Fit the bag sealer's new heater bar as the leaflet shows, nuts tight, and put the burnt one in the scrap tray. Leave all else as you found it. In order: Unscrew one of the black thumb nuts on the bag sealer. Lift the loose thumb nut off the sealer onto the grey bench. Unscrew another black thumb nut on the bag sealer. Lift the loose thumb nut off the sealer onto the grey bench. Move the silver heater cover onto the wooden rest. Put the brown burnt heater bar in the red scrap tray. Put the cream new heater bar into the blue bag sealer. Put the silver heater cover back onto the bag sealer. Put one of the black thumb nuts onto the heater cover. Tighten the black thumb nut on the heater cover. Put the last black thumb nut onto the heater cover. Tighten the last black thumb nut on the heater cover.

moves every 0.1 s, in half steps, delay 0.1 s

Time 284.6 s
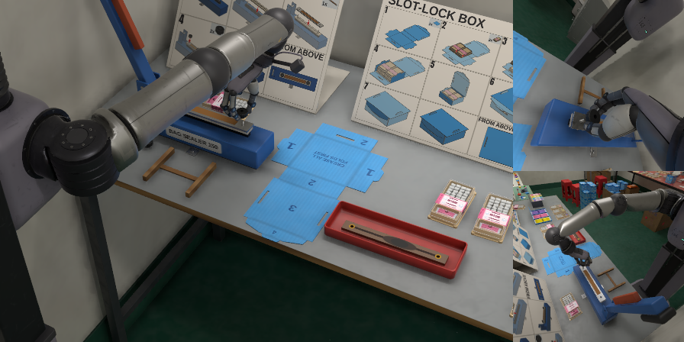C541 R484782615500600500415500448018t513524604i520555605m505555605r491536547e470722567

R500510500
R500508500
hold
hold
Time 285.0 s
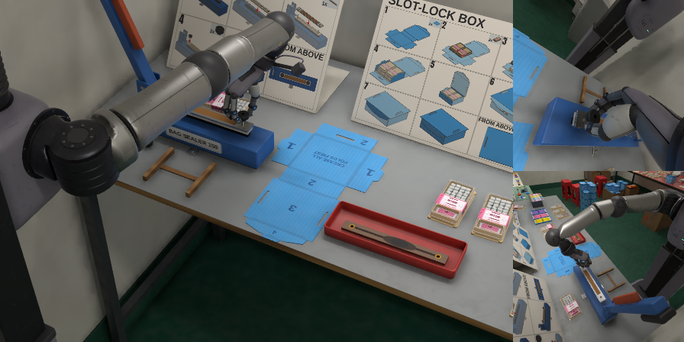C541 R485784615500600500415500448018t513524604i520555605m505555605r491536547e470724567

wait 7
R496498500
R494500499
R494502499
R495504497
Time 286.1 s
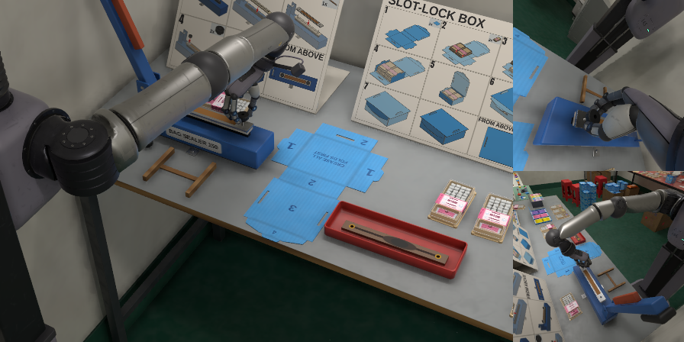C541 R484784615500600500415500448018t513524604i520555605m505555605r491536547e470724567

R496504498t502514496i498492498m500494498
R496504498
R498504499t502515495
R497502501t502514495
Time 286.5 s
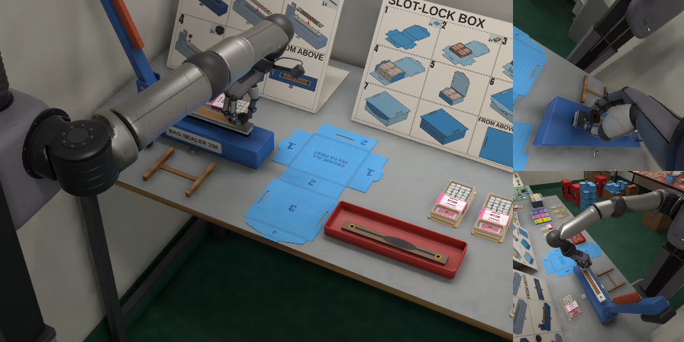C541 R484785615500600500415500448019t513524604i519555605m505555605r491536547e470724567

hold
Rt501514496
hold
R496498498
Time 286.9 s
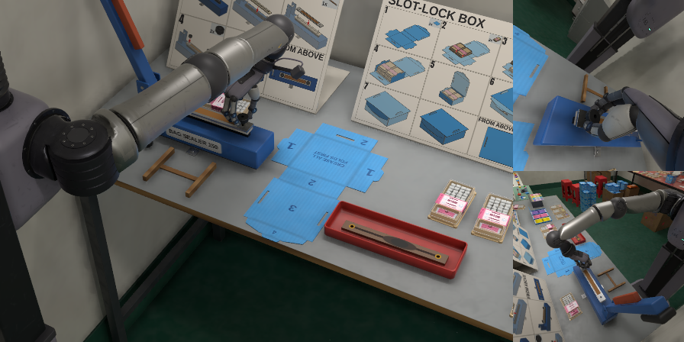C541 R484785615500600500415500448019t514524604i519555605m505555605r491536547e469725567

hold
hold
hold
R498500499
hold
